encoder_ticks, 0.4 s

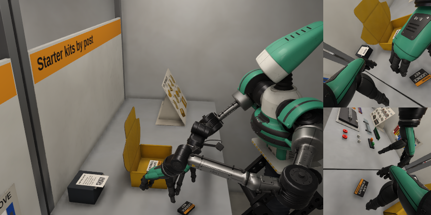R joints 54 0 -59 93 28 -81 28, 456 166 104, 0 1 -100, 77 64 1, 89, tips 15 -5 125, 21 99 126, 4 99 126, -13 99 121, -28 99 105. L joints 70 57 -61 89 92 -64 -25, 559 237 137, -1 0 -100, -64 77 1, 96, tips 15 12 123, 21 -106 124, 4 -106 125, -13 -107 122, -27 -102 103. Torso joints 297. Base. Camera 648 1073 809, -10 -92 -38, -99 11 0
2662,2054,1373,3103,2369,1121,2371,89,15,-5,125,21,99,126,4,99,126,-13,99,121,-28,99,105,2844,2695,1352,3056,3092,1320,1765,96,15,12,123,21,-106,124,4,-106,125,-13,-107,122,-27,-102,103,297,0,0,2048

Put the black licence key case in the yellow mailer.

2665,2031,1361,3082,2375,1141,2347,89,15,-6,125,21,99,126,4,99,126,-13,99,121,-27,100,105,2843,2695,1352,3056,3092,1320,1764,96,15,13,123,21,-105,124,4,-106,125,-13,-106,122,-28,-105,102,297,0,0,2048
